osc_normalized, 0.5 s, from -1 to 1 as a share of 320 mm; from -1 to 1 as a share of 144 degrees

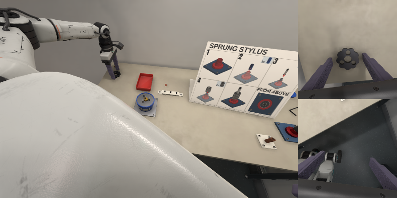R 319 -299 179, 0 0 -100, -7 -100 0, 128. L 414 590 17, 0 0 -100, -83 -55 0, 85. Base. Head 40 54. Camera 126 47 492, 45 38 -81, 65 -76 0

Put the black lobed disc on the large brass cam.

[0.000, 0.000, 0.000, 0.000, 0.000, 0.000, -1.00, -0.001, 0.000, -0.002, 0.000, 0.000, 0.000, 0.30, 0.000, 0.000, 0.000, 0.000, 0.000]
